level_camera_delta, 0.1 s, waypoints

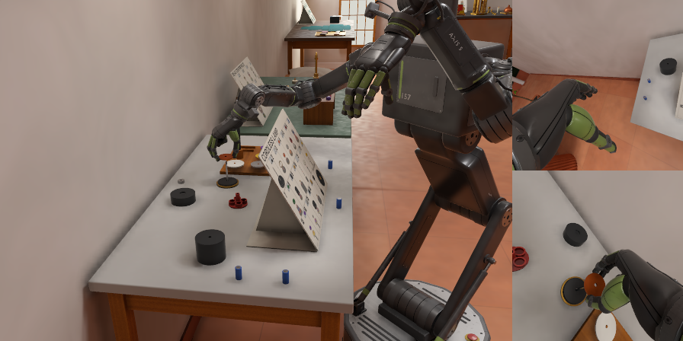R -124 604 1536, 0 100 2, -98 1 -21, 41, tips 14 18 124, 23 74 125, 6 74 125, -10 43 56, -22 42 51. L 217 272 949, 0 100 0, 82 0 57, 96, tips 15 12 123, 21 -106 124, 4 -106 125, -13 -107 122, -28 -104 102. Base. Camera 708, -1 40 92, 100 3 0

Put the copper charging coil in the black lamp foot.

R500504496500500500486t501519496i499491499m500491498r500500500l501500501 L500500500500500500500 B500500500
